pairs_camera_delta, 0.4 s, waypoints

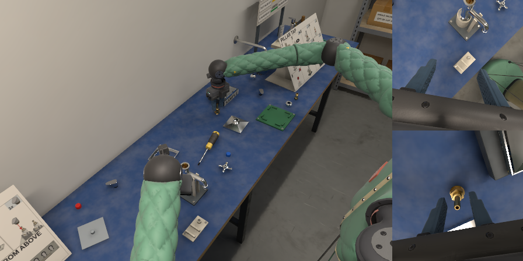R 106 -120 1472, 4 73 68, 77 -46 45, 38. L -61 176 858, 6 38 92, 100 2 -7, 70. Base. Camera 965, -3 -73 -68

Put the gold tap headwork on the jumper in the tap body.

R: position x=-1 y=+9 z=+11 grip=-4 | L: position x=+0 y=+0 z=+0
